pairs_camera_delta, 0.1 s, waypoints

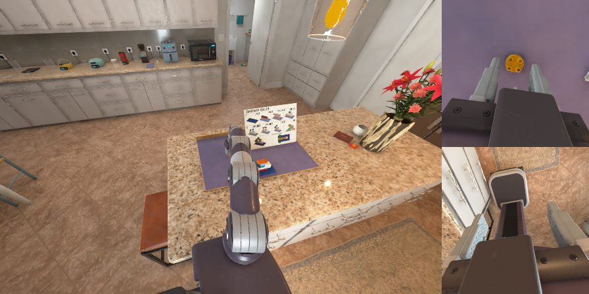R 406 442 297, 0 71 70, 24 68 -69, 94. L 68 32 1060, -7 59 81, 92 -27 28, 46. Base. Head 76 45. Camera 1743, 0 -71 -71

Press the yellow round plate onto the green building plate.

R: position x=+0 y=+0 z=+0 | L: position x=-2 y=+7 z=+10 rotation rx=+0.2 ry=+0.0 rz=+0.2 grip=-4
